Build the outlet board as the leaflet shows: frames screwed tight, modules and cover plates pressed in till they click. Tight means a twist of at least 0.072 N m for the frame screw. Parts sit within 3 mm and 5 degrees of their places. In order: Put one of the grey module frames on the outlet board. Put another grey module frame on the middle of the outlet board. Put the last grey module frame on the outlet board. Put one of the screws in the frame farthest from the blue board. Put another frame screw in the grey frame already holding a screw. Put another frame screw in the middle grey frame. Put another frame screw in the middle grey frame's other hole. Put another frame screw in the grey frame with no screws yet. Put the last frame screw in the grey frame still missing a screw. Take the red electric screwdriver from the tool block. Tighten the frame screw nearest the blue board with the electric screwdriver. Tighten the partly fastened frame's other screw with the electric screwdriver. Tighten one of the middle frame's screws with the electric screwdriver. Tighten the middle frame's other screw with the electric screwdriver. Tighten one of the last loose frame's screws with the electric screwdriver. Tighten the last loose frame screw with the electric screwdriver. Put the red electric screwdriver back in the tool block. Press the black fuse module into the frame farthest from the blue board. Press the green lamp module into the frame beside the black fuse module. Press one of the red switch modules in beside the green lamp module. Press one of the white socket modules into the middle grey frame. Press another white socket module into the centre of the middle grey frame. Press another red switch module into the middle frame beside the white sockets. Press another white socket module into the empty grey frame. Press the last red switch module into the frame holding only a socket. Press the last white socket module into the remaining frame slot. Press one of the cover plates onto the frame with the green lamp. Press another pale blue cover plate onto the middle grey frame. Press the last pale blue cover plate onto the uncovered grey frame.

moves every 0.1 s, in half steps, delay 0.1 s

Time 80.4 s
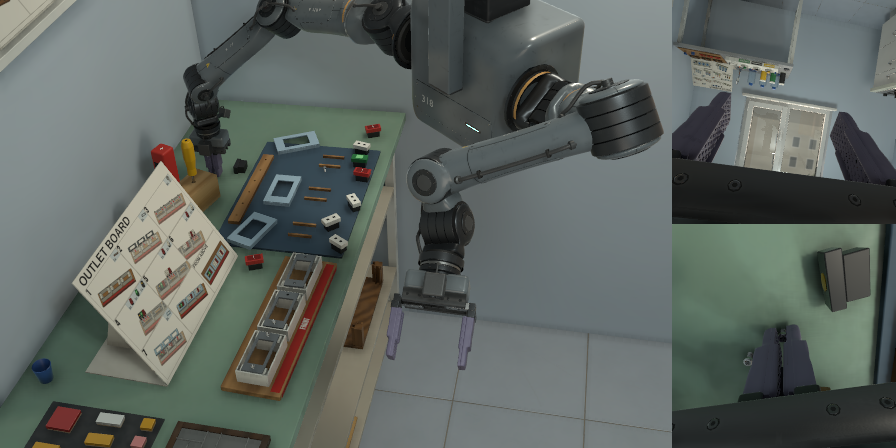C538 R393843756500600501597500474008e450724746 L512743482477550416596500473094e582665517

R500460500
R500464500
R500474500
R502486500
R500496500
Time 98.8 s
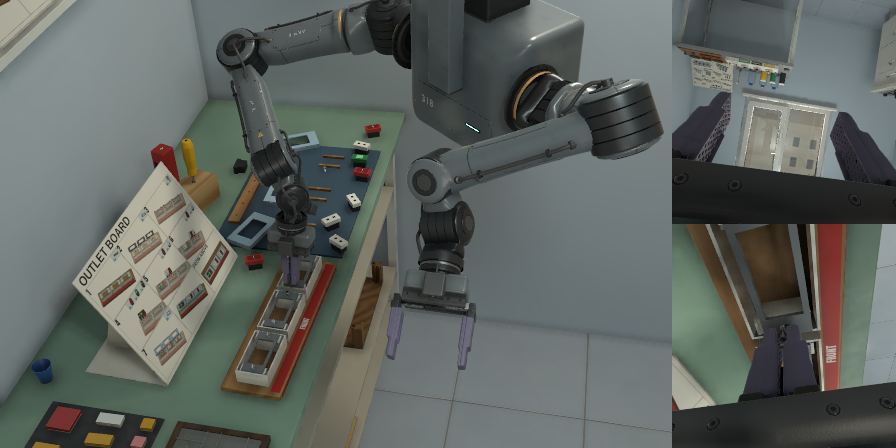C538 R450830629490598482596504471008e431728702 L512743482477550417596500473094e582665517

R500500502492500503500
R500500500
R500502500
R500504500
R500506500
R500510500
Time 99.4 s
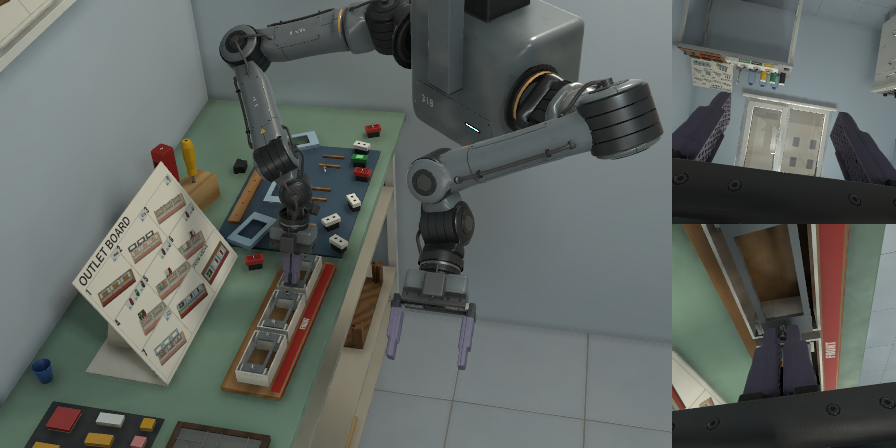C538 R450830629488596477596505471008e432728708 L512743482477550416596500473094e581665517

R500512500
R500514500
R500516500
R500518500500500500500
hold
hold
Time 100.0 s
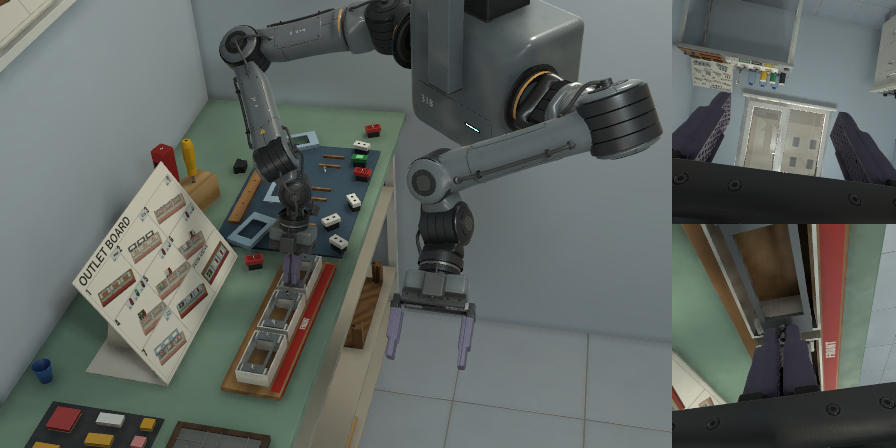C538 R449831629488596476596505471008e432729708 L511743482477550416596500473094e581665517

hold
hold
R502508502
R500500502500500500500e498494496
R500500500496500502500
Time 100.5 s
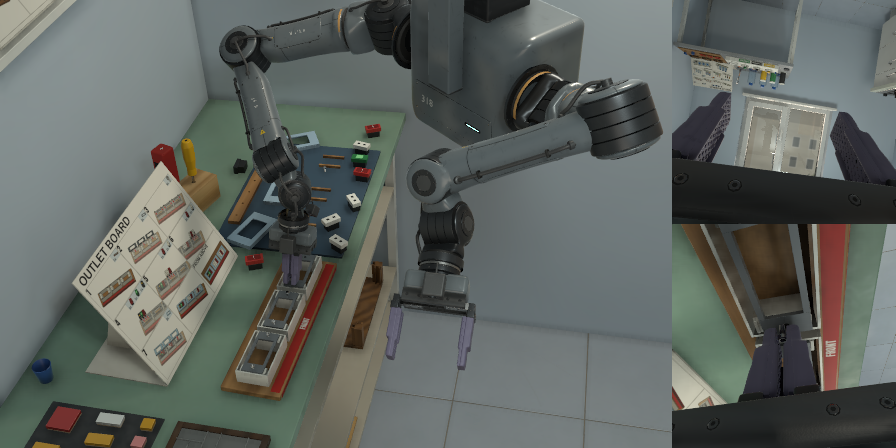C538 R449831628488596476596505471008e432729708 L511743482477550416596500473094e581665517

R500500500490500503500
R502500500486500503500
R502500502486500503500
R502500502486500503500
R502500502488500503500
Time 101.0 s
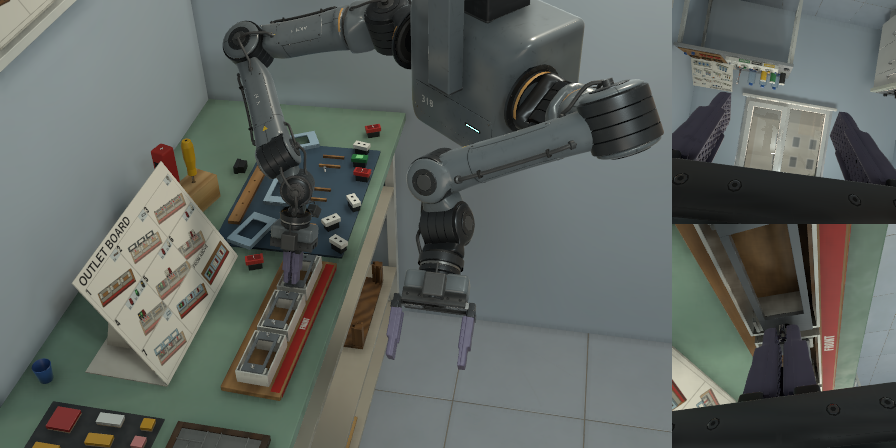C538 R449830629486593467595504471008e433729714 L511743482477550417596500473094e582665517

R502500502492500501500
hold
R498502498
R498504498
R500506500
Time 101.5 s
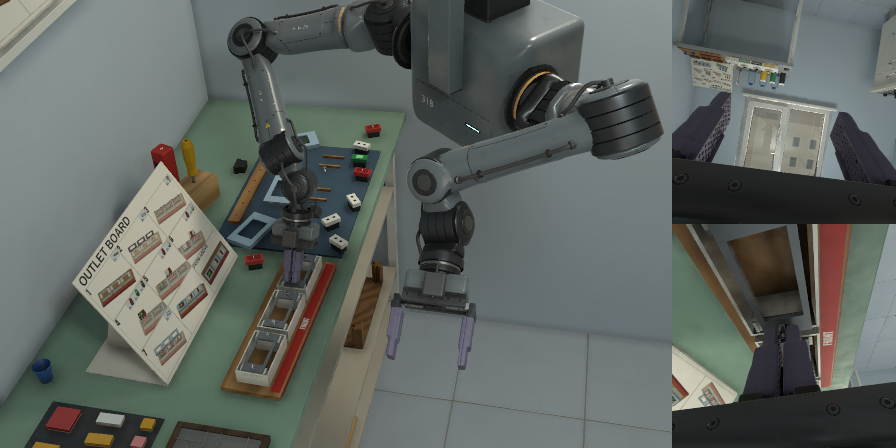C538 R450830629485591461595503470008e435729719 L512743482477550416596500473094e582665517

R500508502
R500512502
R500514500
R502516502
R502518504
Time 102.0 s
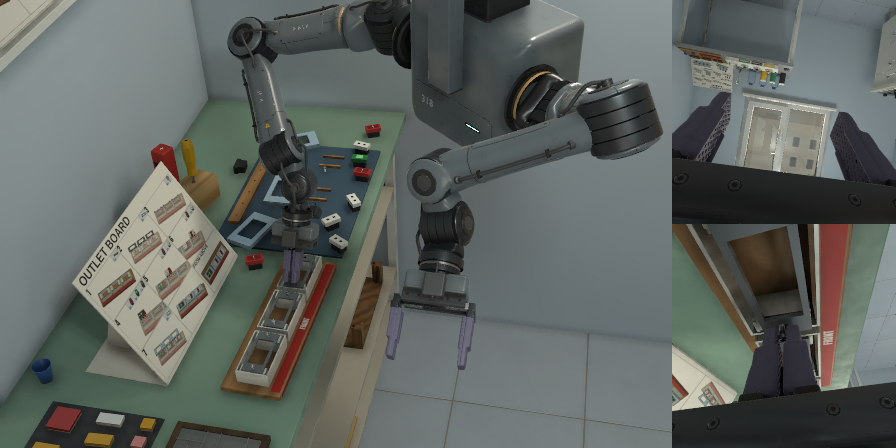C538 R449830629485591461595503470008e435729719 L511743482477550416596500473094e581665517

hold
hold
hold
R502510504
R502502502
R502500500502500500500
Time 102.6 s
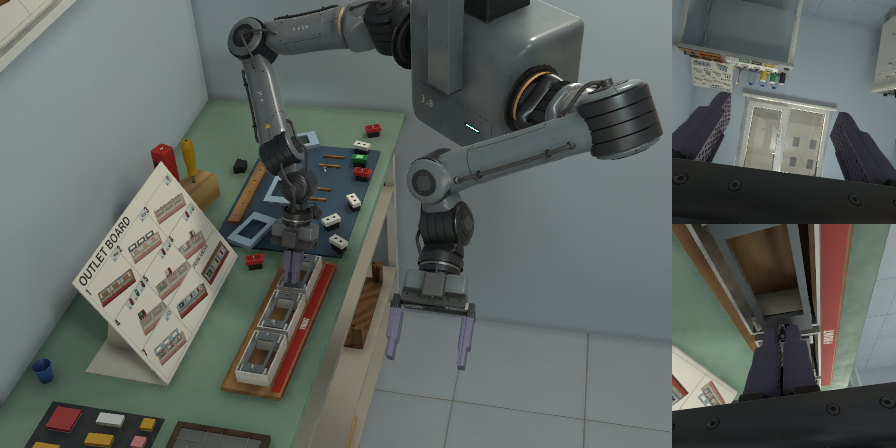C538 R449831628484590460595503470008e435730719 L511743482477550416596500473094e581665517

R500500498498500500500
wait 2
R500502500
hold
R500506500
R500508500
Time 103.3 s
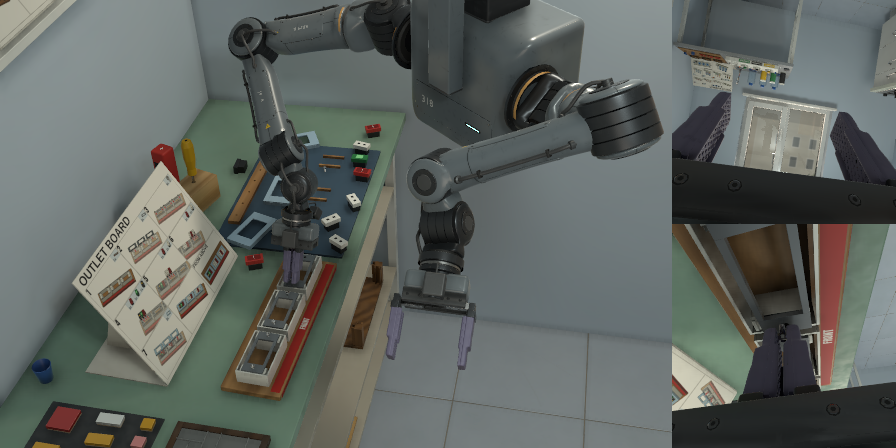C538 R449830628485590460595503470008e436730720 L511743482477550416596500473094e582665517

R500510500
R500512500
R502514504
R503516508
R503516510
hold
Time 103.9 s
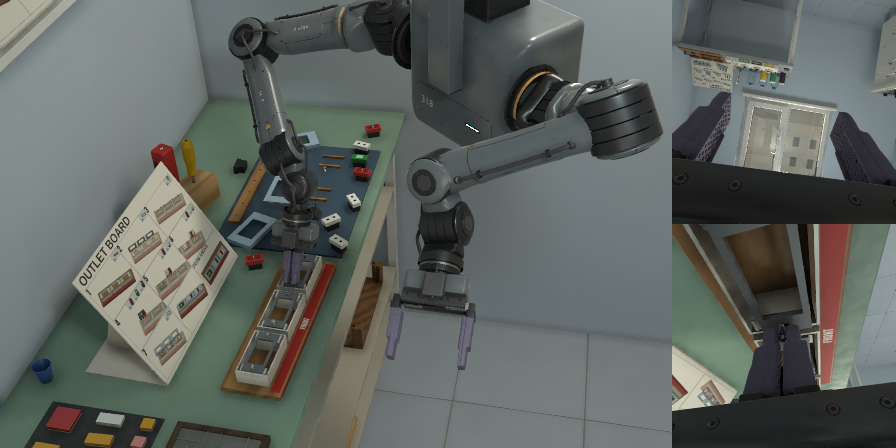C538 R449831628484590459595503470008e436730720 L511743482477550416596500473094e581665517

hold
R501508506
R500502502
R500500500500500500500
R498500498
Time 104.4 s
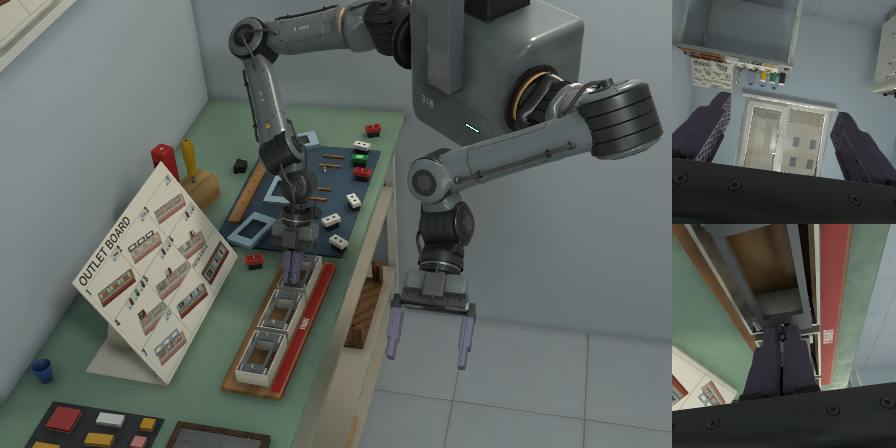C538 R449831628484590460595503470008e436730720 L511743482477550416596500473094e582665517

hold
hold
hold
R500502500
R502506502
R502508502
